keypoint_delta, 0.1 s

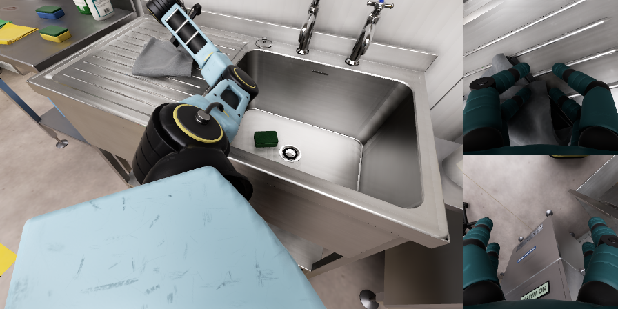R 427 268 -177, 0 100 0, -34 0 94, 112, tips 19 -66 131, 19 66 131, -19 66 131, -19 -66 131. L -134 375 763, 20 77 60, 73 30 -62, 26, tips 19 21 131, 19 -21 131, -19 -21 131, -19 20 131. Camera 1301, 0 80 60, 100 0 0

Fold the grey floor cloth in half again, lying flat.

R500500500500500501500500501t500500500i500500500m500500500r500500500 L499497499496499503502502496t500500500i500500500m500500500r500504501
